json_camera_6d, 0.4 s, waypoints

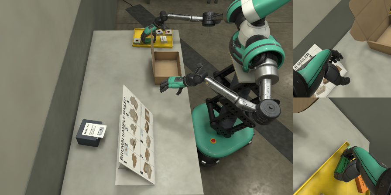R 19 -422 1882, 0 64 77, -98 15 -12, 58, tips 18 10 125, 21 84 126, 4 83 126, -12 83 121, -27 82 110. L 133 -39 1368, -18 57 80, 92 39 -7, 69, tips 14 -5 124, 21 -89 125, 4 -89 125, -12 -90 122, -28 -91 108. Base. Camera 1208, 0 -63 -77
{"right": {"position": [0.019, -0.422, 1.882], "rotation": [0.189, 0.758, -0.624, -0.982, 0.146, -0.120], "gripper": 0.058, "thumb": [0.018, 0.010, 0.125], "index": [0.021, 0.084, 0.126], "middle": [0.004, 0.083, 0.126], "ring": [-0.012, 0.083, 0.121], "little": [-0.027, 0.082, 0.110]}, "left": {"position": [0.133, -0.039, 1.368], "rotation": [0.351, -0.724, 0.594, 0.920, 0.386, -0.072], "gripper": 0.069, "thumb": [0.014, -0.005, 0.124], "index": [0.021, -0.089, 0.125], "middle": [0.004, -0.089, 0.125], "ring": [-0.012, -0.090, 0.122], "little": [-0.028, -0.091, 0.108]}, "base": [0.000, 0.000, 0.000]}

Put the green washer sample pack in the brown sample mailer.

{"right": {"position": [0.018, -0.449, 1.849], "rotation": [0.189, 0.758, -0.624, -0.982, 0.146, -0.121], "gripper": 0.044, "thumb": [0.018, 0.055, 0.112], "index": [0.021, 0.066, 0.124], "middle": [0.005, 0.059, 0.119], "ring": [-0.012, 0.077, 0.121], "little": [-0.027, 0.081, 0.109]}, "left": {"position": [0.133, -0.039, 1.368], "rotation": [0.351, -0.724, 0.594, 0.920, 0.386, -0.072], "gripper": 0.070, "thumb": [0.015, -0.005, 0.124], "index": [0.021, -0.089, 0.125], "middle": [0.004, -0.090, 0.125], "ring": [-0.012, -0.090, 0.122], "little": [-0.028, -0.091, 0.109]}, "base": [0.000, 0.000, 0.000]}
